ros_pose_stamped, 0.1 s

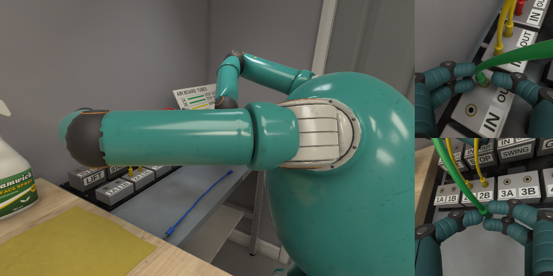R 460 72 973, 72 26 -64, 7 -95 -30, 1, tips 0 -9 129, 12 12 131, -12 6 130. L 685 92 934, 38 -64 -67, -91 -37 -16, 17, tips 0 17 130, 12 -16 130, -12 -18 131. Base. Camera 27 624 1262, 44 -84 -33, -88 -47 3
right_pose: {position: {x: 0.4603, y: 0.0725, z: 0.9727}, orientation: {x: -0.905, y: 0.027, z: -0.395, w: 0.155}}
right_gripper: {position: 0.0010}
right_thumb: {thumb_x: 0.0000, thumb_y: -0.0094, thumb_z: 0.1294}
right_index: {index_x: 0.0115, index_y: 0.0116, index_z: 0.1313}
right_middle: {middle_x: -0.0115, middle_y: 0.0057, middle_z: 0.1297}
left_pose: {position: {x: 0.6855, y: 0.0920, z: 0.9336}, orientation: {x: 0.739, y: -0.536, z: 0.374, w: 0.165}}
left_gripper: {position: 0.0174}
left_thumb: {thumb_x: 0.0000, thumb_y: 0.0173, thumb_z: 0.1295}
left_index: {index_x: 0.0115, index_y: -0.0163, index_z: 0.1304}
left_middle: {middle_x: -0.0115, middle_y: -0.0181, middle_z: 0.1312}
base: {forward: 0.0000, left: 0.0000, turn_left: 0.000}

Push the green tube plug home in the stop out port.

right_pose: {position: {x: 0.4604, y: 0.0727, z: 0.9722}, orientation: {x: -0.905, y: 0.027, z: -0.394, w: 0.155}}
right_gripper: {position: 0.0000}
right_thumb: {thumb_x: 0.0000, thumb_y: 0.0016, thumb_z: 0.1213}
right_index: {index_x: 0.0115, index_y: -0.0074, index_z: 0.1163}
right_middle: {middle_x: -0.0115, middle_y: 0.0107, middle_z: 0.1336}
left_pose: {position: {x: 0.6857, y: 0.0904, z: 0.9333}, orientation: {x: 0.702, y: -0.597, z: 0.367, w: 0.127}}
left_gripper: {position: 0.0119}
left_thumb: {thumb_x: 0.0000, thumb_y: 0.0133, thumb_z: 0.1295}
left_index: {index_x: 0.0115, index_y: -0.0122, index_z: 0.1304}
left_middle: {middle_x: -0.0115, middle_y: -0.0141, middle_z: 0.1302}
base: {forward: 0.0000, left: -0.0001, turn_left: 0.000}
